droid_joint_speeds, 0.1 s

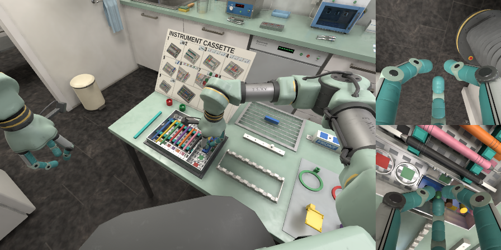R joints 81 39 -95 110 -131 98 -92, 457 -167 30, 1 0 -100, 70 -72 0, 11, tips 0 -14 147, 13 7 147, -10 6 147. L joints 101 60 -99 120 -119 105 -66, 419 291 144, 0 -1 -100, -4 -100 1, 20, tips 0 18 146, 16 -9 147, -15 -9 147. Torso joints 418. Base. Head -11 49. Camera 103 -15 567, 64 -13 -75, -20 -98 0

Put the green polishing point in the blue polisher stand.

[0.00, 0.00, 0.00, 0.00, 0.00, 0.00, 0.00, 0.89, 0.000, 0.000, 0.000, 0.000, 0.000, 0.000, -0.016, 0.003, -0.001, 0.00, 0.00, 0.00, 0.00, 0.00, 0.00, 0.00, 0.86, 0.000, 0.000, 0.000, 0.000, 0.000, 0.000, 0.000, 0.000, 0.000, 0.000, 0.000, 0.000, 0.00, 0.00, 0.00]
